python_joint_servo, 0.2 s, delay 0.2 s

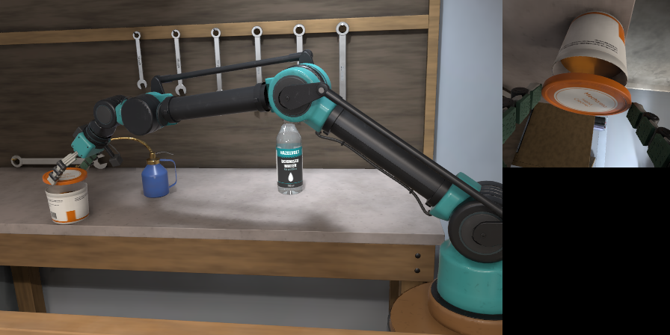R joints 15 57 99 -1 45 1, 1221 -310 126, 68 -19 -71, 26 96 0, 112. Camera 459 1046 577, 18 -94 -30, -98 -17 -5
arm.servo_j([0.259, 0.999, 1.724, -0.012, 0.784, 0.011])
arm.gripper.move(0.112)

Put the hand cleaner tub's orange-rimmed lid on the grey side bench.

arm.servo_j([0.298, 0.856, 1.847, 0.031, 0.808, -0.045])
arm.gripper.move(0.102)
